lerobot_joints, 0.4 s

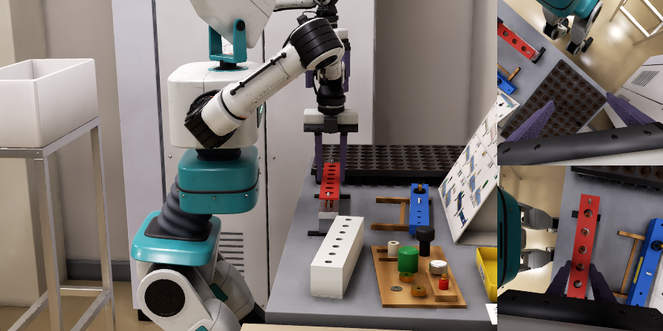R joints 129 24 -112 122 -60 65 -1, 320 -49 101, 0 7 -100, 100 -7 0, 43. L joints 7 132 15 110 -43 93 -111, 322 356 262, 0 0 -100, -70 71 0, 128. Torso joints 273. Base. Camera 252 -1898 615, -7 96 -25, 100 7 -3
{"right_j1.pos": 129.4, "right_j2.pos": 23.9, "right_j3.pos": -112.2, "right_j4.pos": 122.0, "right_j5.pos": -59.9, "right_j6.pos": 65.2, "right_j7.pos": -0.9, "right_grip.pos": 34, "left_j1.pos": 6.8, "left_j2.pos": 131.9, "left_j3.pos": 14.9, "left_j4.pos": 110.1, "left_j5.pos": -43.2, "left_j6.pos": 93.1, "left_j7.pos": -110.7, "left_grip.pos": 100, "t1.pos": 272.7, "forward.pos": 0.0, "left.pos": 0.0, "turn_left.pos": 0.0}

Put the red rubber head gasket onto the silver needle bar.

{"right_j1.pos": 128.7, "right_j2.pos": 23.6, "right_j3.pos": -113.0, "right_j4.pos": 122.4, "right_j5.pos": -61.2, "right_j6.pos": 64.3, "right_j7.pos": -0.4, "right_grip.pos": 26, "left_j1.pos": 6.7, "left_j2.pos": 131.9, "left_j3.pos": 14.9, "left_j4.pos": 110.2, "left_j5.pos": -43.2, "left_j6.pos": 93.0, "left_j7.pos": -110.6, "left_grip.pos": 100, "t1.pos": 272.9, "forward.pos": 0.1, "left.pos": 0.0, "turn_left.pos": 0.0}
